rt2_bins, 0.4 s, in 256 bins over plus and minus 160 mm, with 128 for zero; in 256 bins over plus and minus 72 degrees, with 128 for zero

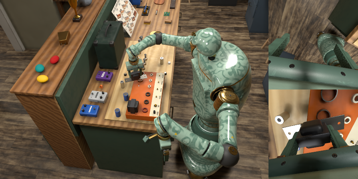R 522 -246 945, 0 0 -100, -99 -11 0, 66. L 440 399 1043, 0 0 -100, 0 -100 0, 110. Base. Camera 555 954 2079, -1 -68 -73, -99 10 -8

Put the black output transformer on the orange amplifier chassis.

0 129 160 137 128 128 174 130 128 128 128 128 128 128 0 128 128 128
